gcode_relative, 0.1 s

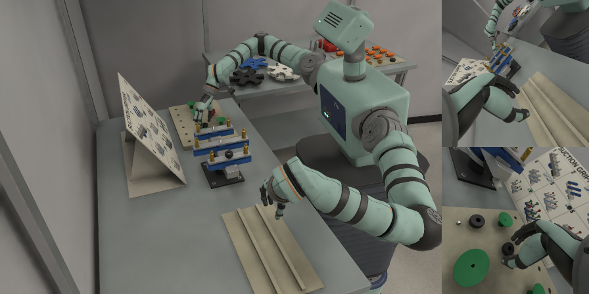R 527 -271 25, 0 0 -100, 80 60 0, 36, tips 12 15 105, 18 64 105, 4 63 105. L 442 356 140, 1 0 -100, -13 99 0, 36, tips 13 -15 104, 18 -64 105, 3 -63 105. Base. Camera 656 911 750, -13 -80 -58, -98 18 -3

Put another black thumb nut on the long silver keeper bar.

T1 G91 G1 X0.1 Y0.5 Z-0.9 A0.0 B0.0 C0.0 S35.5
T2 G91 G1 X0.0 Y0.0 Z0.0 A0.0 B0.0 C0.0 S35.9
